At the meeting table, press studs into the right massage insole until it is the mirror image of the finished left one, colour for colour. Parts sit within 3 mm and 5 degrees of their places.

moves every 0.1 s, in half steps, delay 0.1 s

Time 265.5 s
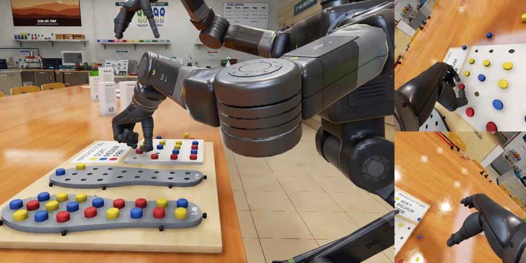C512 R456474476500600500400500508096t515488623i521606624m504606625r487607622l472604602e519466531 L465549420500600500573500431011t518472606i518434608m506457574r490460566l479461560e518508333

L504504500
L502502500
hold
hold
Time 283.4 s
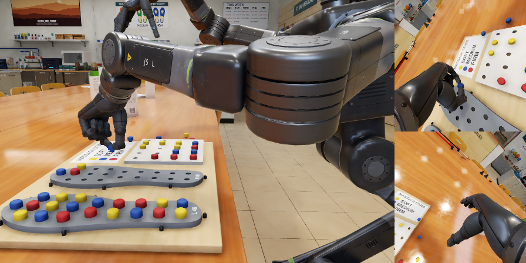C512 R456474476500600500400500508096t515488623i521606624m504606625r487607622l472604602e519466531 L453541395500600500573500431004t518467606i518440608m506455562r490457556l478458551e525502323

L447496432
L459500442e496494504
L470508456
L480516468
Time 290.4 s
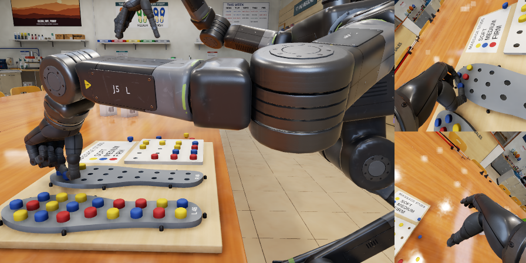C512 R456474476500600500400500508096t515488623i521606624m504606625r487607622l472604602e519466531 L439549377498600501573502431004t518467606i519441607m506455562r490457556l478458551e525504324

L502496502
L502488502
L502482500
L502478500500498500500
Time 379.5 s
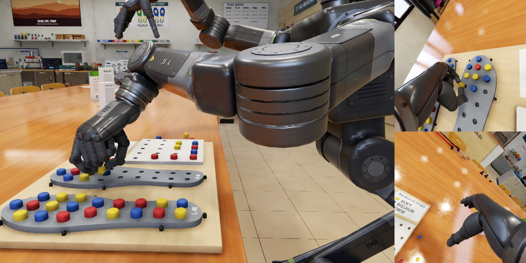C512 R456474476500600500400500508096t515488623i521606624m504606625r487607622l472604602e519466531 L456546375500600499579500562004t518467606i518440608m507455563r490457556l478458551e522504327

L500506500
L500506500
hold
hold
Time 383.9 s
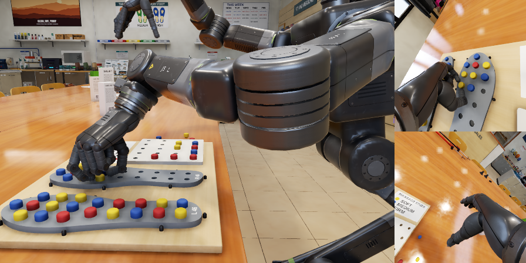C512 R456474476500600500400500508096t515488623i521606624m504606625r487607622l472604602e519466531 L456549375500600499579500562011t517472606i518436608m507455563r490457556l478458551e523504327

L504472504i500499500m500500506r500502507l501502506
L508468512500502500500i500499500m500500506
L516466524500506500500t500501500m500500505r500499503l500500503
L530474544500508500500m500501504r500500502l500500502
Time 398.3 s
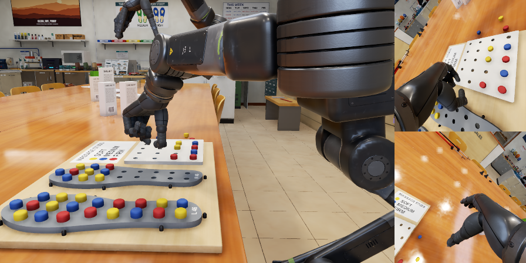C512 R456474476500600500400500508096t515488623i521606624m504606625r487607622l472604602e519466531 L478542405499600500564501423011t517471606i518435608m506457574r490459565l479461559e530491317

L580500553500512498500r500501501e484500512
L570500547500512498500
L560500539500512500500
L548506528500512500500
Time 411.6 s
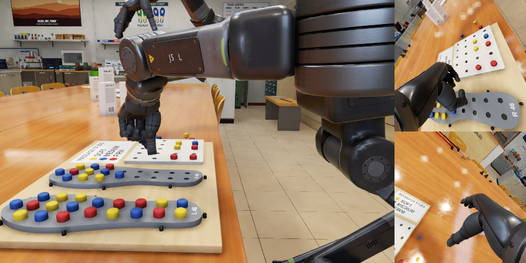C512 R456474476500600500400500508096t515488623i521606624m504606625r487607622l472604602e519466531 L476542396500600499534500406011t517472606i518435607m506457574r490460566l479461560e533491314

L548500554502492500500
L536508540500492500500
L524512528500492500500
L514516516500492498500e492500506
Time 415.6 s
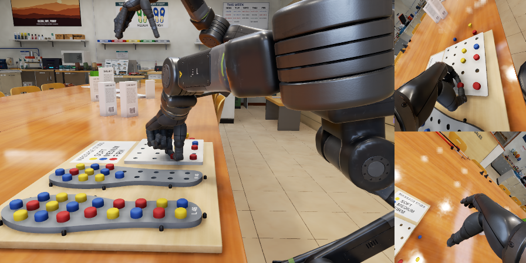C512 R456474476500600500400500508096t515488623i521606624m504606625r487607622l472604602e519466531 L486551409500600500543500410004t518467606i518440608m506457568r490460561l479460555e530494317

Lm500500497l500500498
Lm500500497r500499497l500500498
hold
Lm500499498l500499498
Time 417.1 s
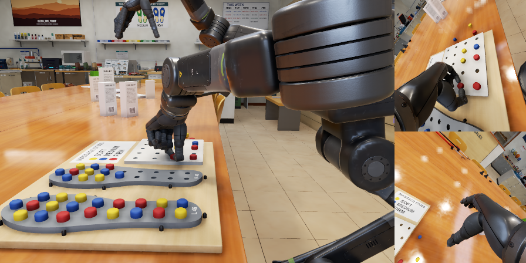C512 R456474476500600500400500508096t515488623i521606624m504606625r487607622l472604602e519466531 L486551409500600500543500410009t518471607i518438608m506456563r491458557l479459551e530494317

L502496500t500499499i499499500
L504496500
Lm500500501r499501501l500500501
L504496500m500501505r499500503l500501503
Lm500502507r499501504
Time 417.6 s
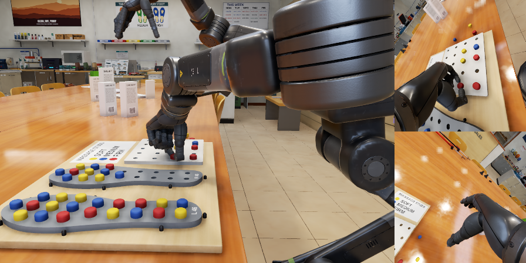C512 R456474476500600500400500508096t515488623i521606624m504606625r487607622l472604602e519466531 L487550409500600500543500410009t518470606i518436608m506456564r490459557l479459552e530494317

Lm500501507l500501506
L502496502m500500506r500501505
hold
Lr500500504l500500502
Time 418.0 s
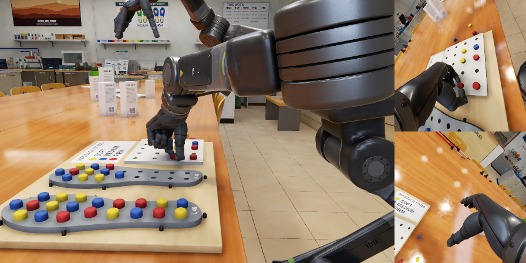C512 R456474476500600500400500508096t515488623i521606624m504606625r487607622l472604602e519466531 L487550409500600500543500410008t518470606i518436608m506457573r490460563l478461558e530494317

Lt499498501i500503500m500499501l501500502
Lt499495501i501506500
hold
L502498500t500498500
Lt501499498i501503498l500500499
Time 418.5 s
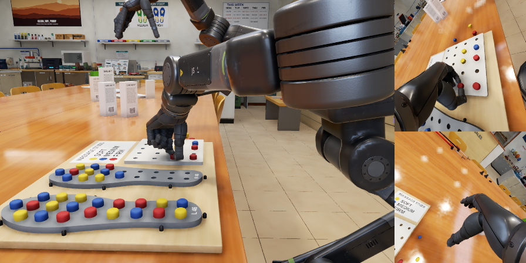C512 R456474476500600500400500508096t515488623i521606624m504606625r487607622l472604602e519466531 L487550409500600500543500410004t517467607i518440609m506456574r490460566l479461560e530493317

Lt501496497i501506496m500500497r500500497l500500497
Lt501493496i501508495
Li501507496m500500497r500500497l501500497
Lt500492497i501509496m500500497r500500497l501499498
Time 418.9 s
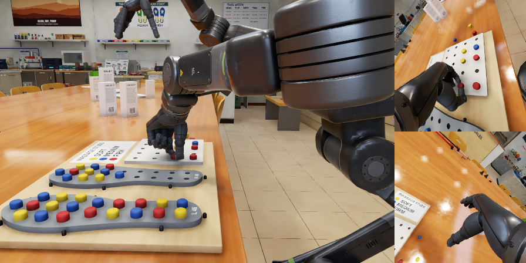C512 R456474476500600500400500508096t515488623i521606624m504606625r487607622l472604602e519466531 L487550409500600500543500410004t518467606i518440608m507456571r490460563l479460557e530493317

Lm500500497l501499498
Lm500500497r500500497l500500498
Lm500500497l500500498
Lm500500497r500499497l500500498
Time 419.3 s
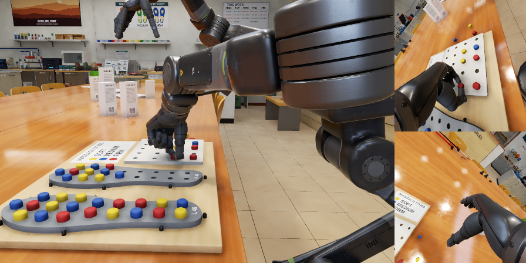C512 R456474476500600500400500508096t515488623i521606624m504606625r487607622l472604602e519466531 L487550409500600500543500410004t518467606i518441609m507456568r490460560l479460554e530493317

hold
Lm500500497r500499498l500499498
hold
hold
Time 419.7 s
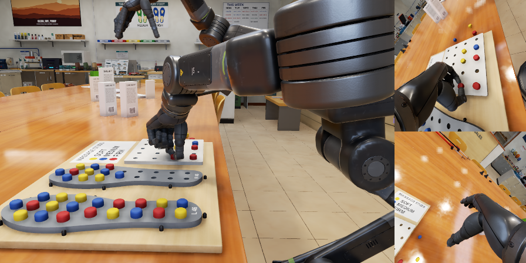C512 R456474476500600500400500508096t515488623i521606624m504606625r487607622l472604602e519466531 L487550409500600500543500410004t518467606i518441609m507456564r490459557l479459552e530493317

Lm500499499r500499499l500499499
hold
L502500500
Lr499499499
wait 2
L502496500
L502492500
L502486500
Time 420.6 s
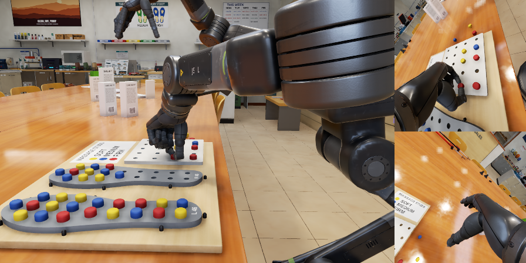C512 R456474476500600500400500508096t515488623i521606624m504606625r487607622l472604602e519466531 L487550408500600500543500410004t518467607i518441609m507455563r490457556l478458551e530493317

L502480500
L502472500
L500466500
L488466490500498500500
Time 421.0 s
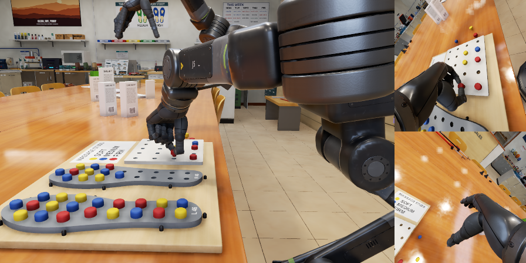C512 R456474476500600500400500508096t515488623i521606624m504606625r487607622l472604602e519466531 L487546408500600500543500410004t518467607i518441609m507455563r490457556l478458551e531492316

L476470478500496500500
L464478468500494500500
L458486462
L456494458500496500500
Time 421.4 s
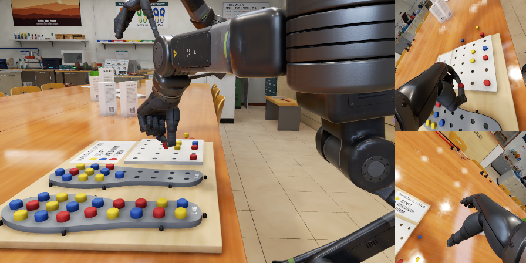C512 R456474476500600500400500508096t515488623i521606624m504606625r487607622l472604602e519466531 L482541404500600500546500411004t518467607i518441609m507455563r490457556l478458551e532490315

L454498458500494500500
L452500460500494500500
L452500460500494500500e498496502
L454500460498494502500
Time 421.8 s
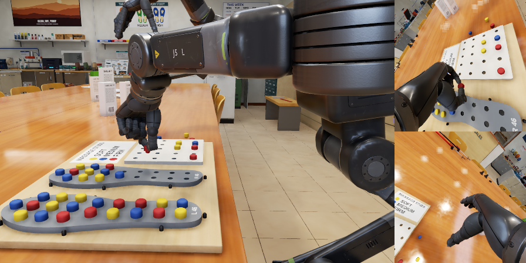C512 R456474476500600500400500508096t515488623i521606624m504606625r487607622l472604602e519466531 L472541396500600500549500413004t518467607i518441609m507455563r490457556l478458551e533491315

L460500462498494502500
L468504468500494502500
L474508476500494500500
L484512486500494500500
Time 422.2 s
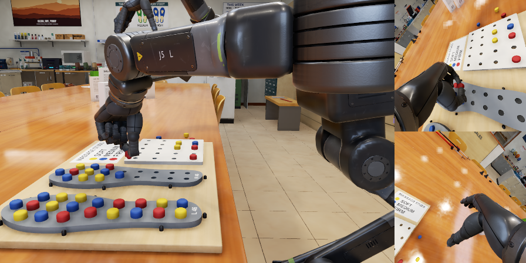C512 R456474476500600500400500508096t515488623i521606624m504606625r487607622l472604602e519466531 L465542388500600500552500415004t518467607i518441609m507455563r490457556l478458551e533490315

L494514496498494500500
L500512500
L502506502500496502500
L502502502500494502500
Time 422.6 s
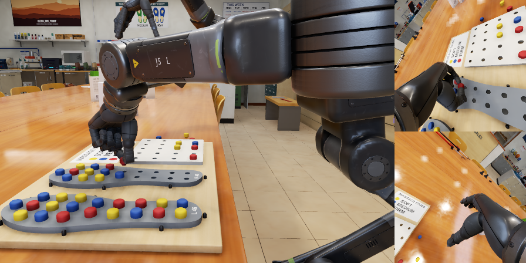C512 R456474476500600500400500508096t515488623i521606624m504606625r487607622l472604602e519466531 L463545387500600500555500416004t518467607i518441609m507455563r490457556l478458551e533491315

L502502502500494500500
L502500502500494500500
L502498502500494500500
hold
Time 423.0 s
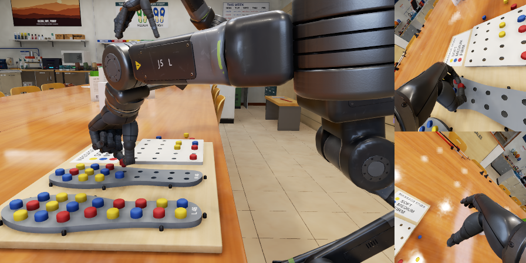C512 R456474476500600500400500508096t515488623i521606624m504606625r487607622l472604602e519466531 L463546387500600500558500419004t518467607i518441609m507455563r490457556l478458551e533491315

L502496500500496500500
hold
hold
hold
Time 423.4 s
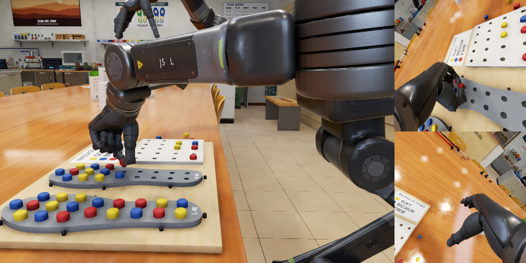C512 R456474476500600500400500508096t515488623i521606624m504606625r487607622l472604602e519466531 L463545387500600500560500420004t518467607i518441609m507455563r490457556l478458551e533491314

L500502502
L498504502
L498506502
L500506500
L502504500
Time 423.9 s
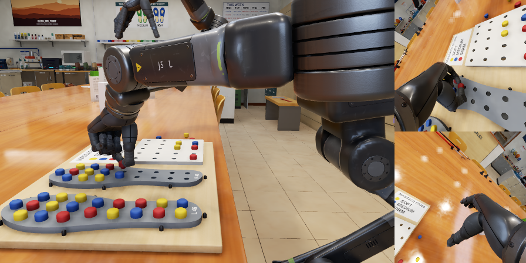C512 R456474476500600500400500508096t515488623i521606624m504606625r487607622l472604602e519466531 L462547387500600500560500420004t518467607i518441609m507455563r490457556l478458551e533492315

L502502500
hold
hold
hold
L502498502
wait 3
L502498502
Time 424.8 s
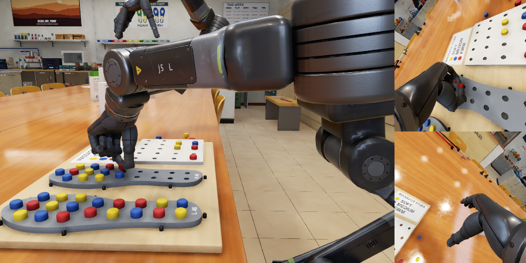C512 R456474476500600500400500508096t515488623i521606624m504606625r487607622l472604602e519466531 L462548387500600500560500420004t518467607i518441609m507455563r490457556l478458551e533492315

L504500502
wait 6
L502498502
hold
hold
L502500500
hold
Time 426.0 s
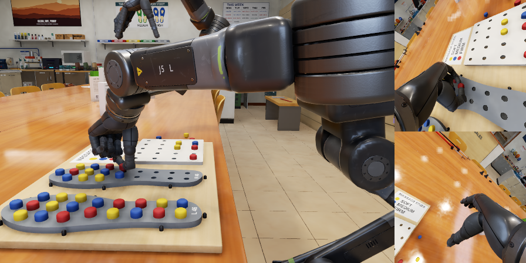C512 R456474476500600500400500508096t515488623i521606624m504606625r487607622l472604602e519466531 L463548387500600500560500420004t518467607i518441609m507455563r490457556l478458551e533492315

L502502500
L502504502
L502506502
L502506502
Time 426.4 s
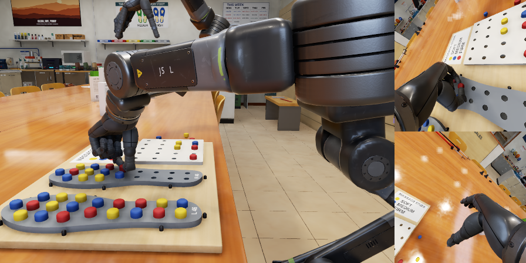C512 R456474476500600500400500508096t515488623i521606624m504606625r487607622l472604602e519466531 L463549387500600500560500420004t518467607i518441609m507455563r490457556l478458551e533493315

L502506502
L502508502
L502512500
L502514500
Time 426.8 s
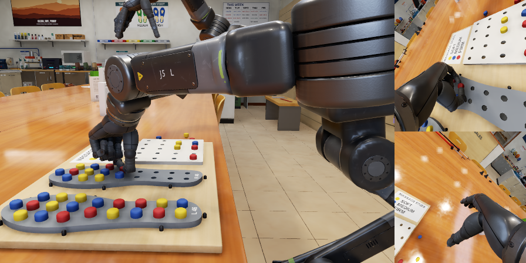C512 R456474476500600500400500508096t515488623i521606624m504606625r487607622l472604602e519466531 L463550387500600500560500420004t518467606i518441609m507455563r490457556l478458551e533493315

hold
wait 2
L502508500t500496499i501505498
L502504500t500499500i500501500
L502502500t500501500i500499500
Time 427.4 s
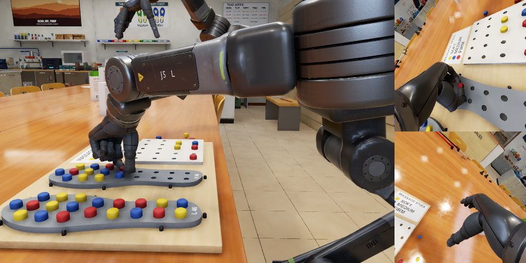C512 R456474476500600500400500508096t515488623i521606624m504606625r487607622l472604602e519466531 L463550387499600500560501420004t518467606i518440608m507455563r490457556l478458551e533493315

L502498502t500502500i500498500
Lt500503500i500497500
L502496502t500504500i500497500
L502492502t499504501i499497500
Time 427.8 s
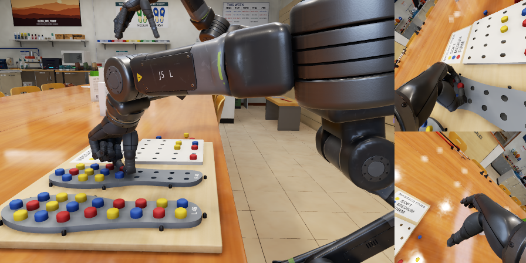C512 R456474476500600500400500508096t515488623i521606624m504606625r487607622l472604602e519466531 L463550387500600500560500420007t518469606i518438608m507455563r490457556l478458551e533493315

L504486502i499497500m500501502r500501502l500501501
L504478502t500500501m500501506r500501504l501502503
L504472504t500499500l501502506
L506468512m500500506r500501506l500501504e494484502
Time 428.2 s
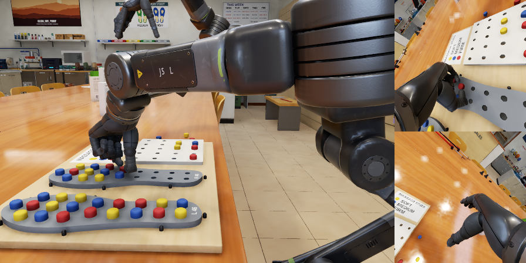C512 R456474476500600500400500508096t515488623i521606624m504606625r487607622l472604602e519466531 L463548387500600500560500420012t517473607i517435608m507456565r490458558l478459552e533493315

L512466524500502500500m500500506
L520474546r500499503l500500502
L525482564500504500500r500500502
L535492586500504500500r500500502
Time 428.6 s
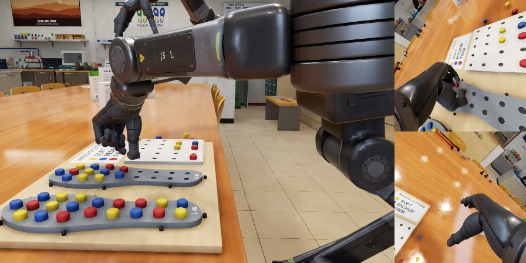C512 R456474476500600500400500508096t515488623i521606624m504606625r487607622l472604602e519466531 L465543391500600500559500420012t517472606i517434608m507456573r490459563l478460557e532490315

L543494600500504500500l501500501
L551496608500504500500m500500501
L553498606500504500500r500501501l500500501e450498550
L553498606500504500500l500501501
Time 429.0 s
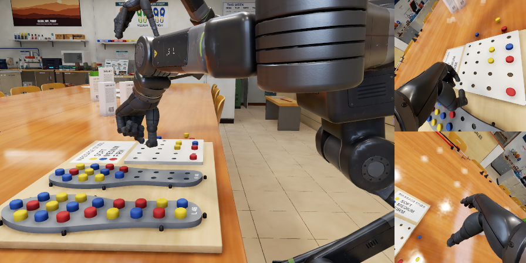C512 R456474476500600500400500508096t515488623i521606624m504606625r487607622l472604602e519466531 L472542409500600500557500418011t517472606i517434608m507456574r490459565l479460558e525491321

L551498604
L551496606500504500500
L549496608
L551494608500504500500
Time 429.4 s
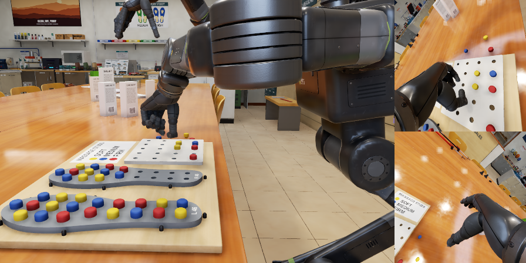C512 R456474476500600500400500508096t515488623i521606624m504606625r487607622l472604602e519466531 L482542429500600500555500417011t517472606i517434608m507456574r490460566l479461559e515491333

L551494604500504500500e453502588
L549496594
L543500586500504502500
L535510570
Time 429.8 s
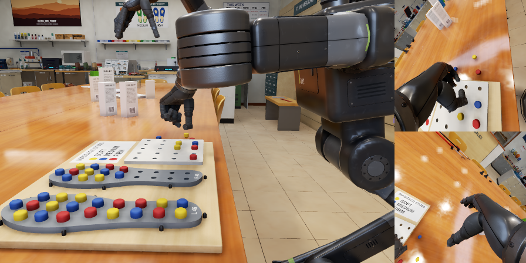C512 R456474476500600500400500508096t515488623i521606624m504606625r487607622l472604602e519466531 L491541449500600499553499415011t517472606i517434608m507456574r490460566l479461559e505492350

L526518554
L516528530502502500500
L508530514
L504528504
